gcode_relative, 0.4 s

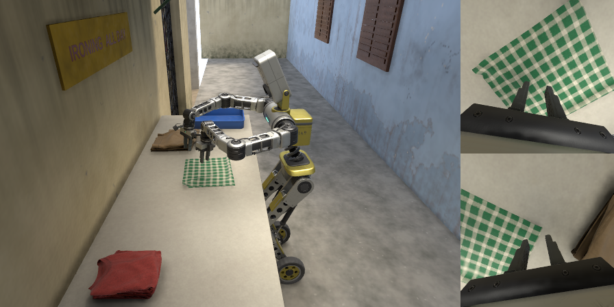R 577 -125 89, 12 6 -99, 61 -80 2, 33. L 475 61 96, 12 -7 -99, -72 -69 -4, 32. Base. Camera 467 1630 923, -8 -89 -45, -100 9 -1

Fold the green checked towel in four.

T1 G91 G1 X-5.9 Y-0.1 Z-3.4 A-0.5 B0.9 C-12.3 S37.0
T2 G91 G1 X-38.8 Y-50.4 Z-4.4 A0.0 B1.9 C15.0 S37.2
